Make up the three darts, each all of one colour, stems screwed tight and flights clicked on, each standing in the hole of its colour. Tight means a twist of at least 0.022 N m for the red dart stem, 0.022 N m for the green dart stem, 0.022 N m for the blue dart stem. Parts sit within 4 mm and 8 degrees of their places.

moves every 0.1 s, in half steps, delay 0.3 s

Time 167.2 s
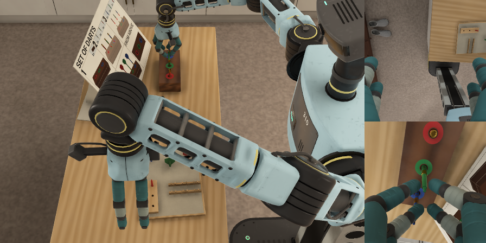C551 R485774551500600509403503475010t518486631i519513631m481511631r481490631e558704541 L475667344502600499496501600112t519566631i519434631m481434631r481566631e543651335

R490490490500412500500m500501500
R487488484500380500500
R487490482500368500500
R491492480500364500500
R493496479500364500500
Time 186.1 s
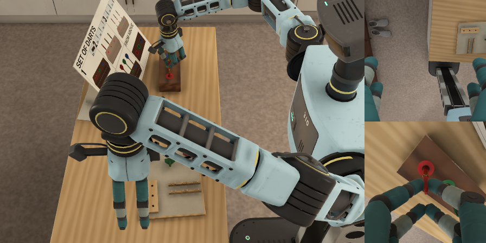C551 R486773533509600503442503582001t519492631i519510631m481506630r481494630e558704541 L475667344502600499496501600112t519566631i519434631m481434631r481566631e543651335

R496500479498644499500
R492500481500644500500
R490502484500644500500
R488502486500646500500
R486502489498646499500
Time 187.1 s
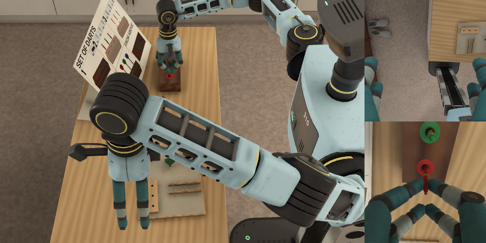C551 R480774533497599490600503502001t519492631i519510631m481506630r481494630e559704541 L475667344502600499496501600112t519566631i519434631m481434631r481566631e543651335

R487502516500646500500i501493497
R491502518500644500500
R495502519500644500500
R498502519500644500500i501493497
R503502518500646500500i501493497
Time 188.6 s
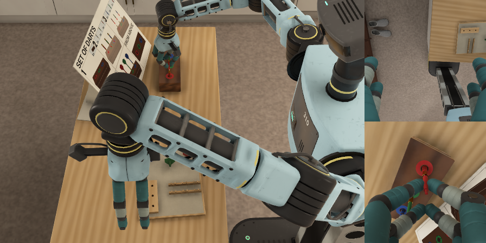C551 R485774537499600509410503456001t519492631i519509631m481506630r481494630e558704541 L475667344502600499496501600112t519566631i519434631m481434631r481566631e543651335

Rt500501500i500498500m500499500r500501500
Rt500499500i500501500m500501500r500499500
Rt500497500i500503500m500503500r500497500
Rt500495500i500505500m500505500r500495500
hold
Ri500502500m500504500r500496500
hold
R501496498500492500500m500502500r500498500
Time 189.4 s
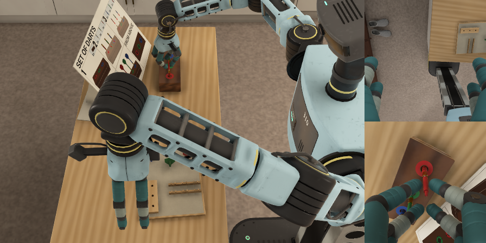C551 R485774537499600509410503456011t519487631i519514631m481511631r481489631e558704541 L475667344502600499496501600112t519566631i519434631m481434631r481566631e543651335

R497490495500452500500e499492502
R492486488500408500500
R489482481500374500500
R492484478500362500500
R495488478499360502500
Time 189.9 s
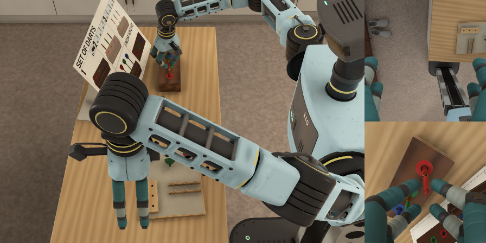C551 R484773538496600509423503436012t519486631i519514631m481513631r481487631e558703541 L475667344502600499496501600112t519566631i519434631m481434631r481566631e543651335

R498494478499358502500
R503496480500358503500
R509498479502358501500
R513498480502360501500
R517498483500360500500
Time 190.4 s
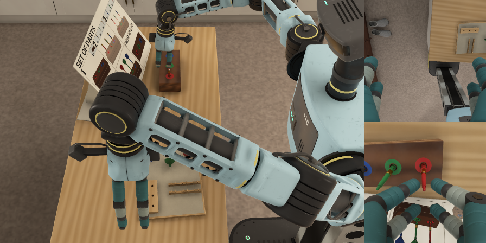C551 R481771537491600501506502400012t519486631i519514631m481514631r481486631e559703541 L475667344502600499496501600112t519566631i519434631m481434631r481566631e543651334

R518498487500358500500e493496499
R520498491500358500500e493496499
R522498495500358500500e494496498
R522498498500360500500e493498499
R522498502499360502500
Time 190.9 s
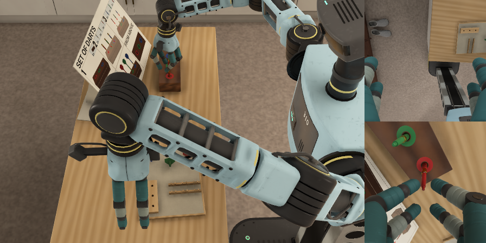C551 R479771534494600493590503457012t519486631i519514631m481514631r481486631e559703541 L475667344502600499496501600112t519566631i519434631m481434631r481566631e543651334

R521498506500358500500
R518498509500358500500
R516498513500358500500
R513500516500360500500
R509498518500360500500
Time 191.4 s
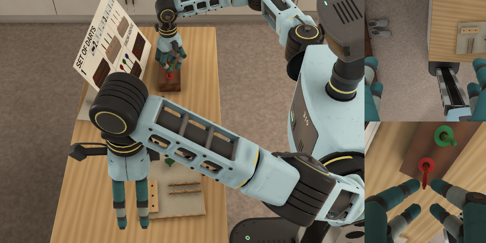C551 R481771531503599490581503558012t519486631i519514631m481514631r481486631e558703541 L475667344502600499496501600112t519566631i519434631m481434631r481566631e543651335

R503498518500358500500
R501498518500358500500
R496500517500358500500
R490500515499360502500
R487500513499360502500e496494502
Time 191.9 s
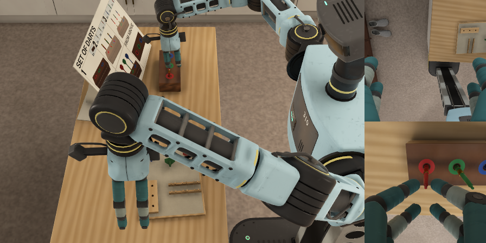C551 R485771531510599498489503599012t519486631i519514631m481514631r481486631e558703541 L475667344502600499496501600112t519566631i519434631m481434631r481566631e543651335

R484502510502362501500
R487502507502384501500
R490504502502412501500
R494500501500450500500
hold
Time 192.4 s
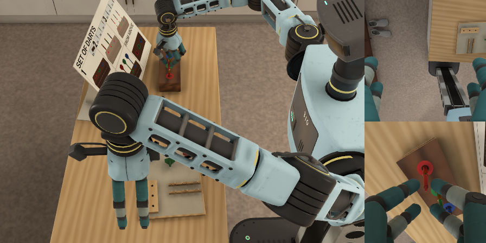C551 R486772534506600507408503540012t519486631i519514631m481514631r481486631e558703541 L475667344502600499496501600112t519566631i519434631m481434631r481566631e543651335

R501498498500494500500
hold
hold
Rt500505500i500495500m500496500r500504500
hold
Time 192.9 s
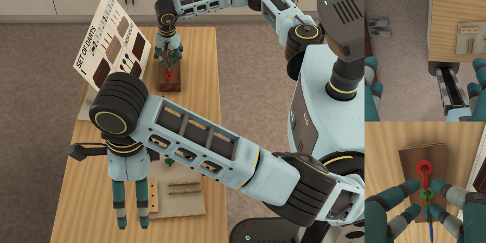C551 R486772535504600509401503511012t519486631i519514631m481514631r481486631e558703541 L475667344502600499496501600112t519566631i519434631m481434631r481566631e543651334

Rt500505500i500495500m500496500r500504500
Rt500505500i500494500m500496500r500504500
Rt500501500i500499500m500496501r500504501
R504498501m500496500r500504500
R506500502t500503499i500496499m500499500r500501500
R506502502t500507497i500490496m500495497r500505497
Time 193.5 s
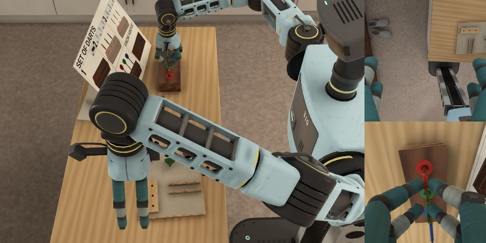C551 R486772535504600509401503511002t519491632i519510632m481509631r481491631e558703541 L475667344502600499496501600112t519566631i519434631m481434631r481566631e543651335

R506502499500508500500
R511502496500548500500
R516500493500596500500t500505498
R519502489500630500500
R518502487500644500500
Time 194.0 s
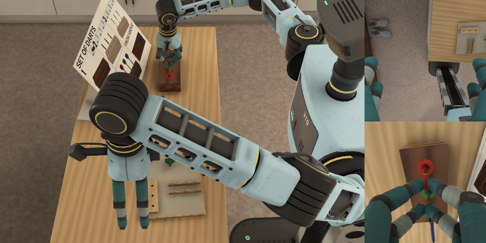C551 R486773536504600509401503512001t519492631i519510632m481506630r481494630e559703541 L475667344502600499496501600112t519566631i519434631m481434631r481566631e543651335

R515502484500646500500
R515500481500648500500
R509500479500648500500
R505500478500648500500
R499500479498646499500e494496501
